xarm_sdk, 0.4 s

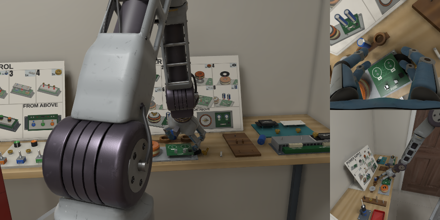R 858 152 46, 59 25 -77, 6 -96 -26, 74, tips 18 -45 147, 18 45 147, -18 44 147, -18 -45 147. Base. Camera -15 -300 476, 81 49 -32, 51 -86 -2
arm.set_servo_cartesian([858.4, 151.7, 45.5, -161.3, -35.8, -7.5])
arm.set_gripper_position(496)
arm.move_thumb(18.4, -45.0, 146.5)
arm.move_index(18.4, 44.7, 147.1)
arm.move_middle(-18.4, 44.4, 146.8)
arm.move_ring(-18.4, -44.6, 146.6)
base.move(0.0, 0.0, 0.0)

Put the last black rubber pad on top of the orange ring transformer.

arm.set_servo_cartesian([859.3, 151.3, 41.9, -161.3, -35.8, -7.5])
arm.set_gripper_position(501)
arm.move_thumb(18.4, -45.3, 145.9)
arm.move_index(18.4, 45.1, 147.1)
arm.move_middle(-18.4, 44.7, 146.8)
arm.move_ring(-18.4, -45.0, 146.6)
base.move(-0.2, -0.2, 0.0)
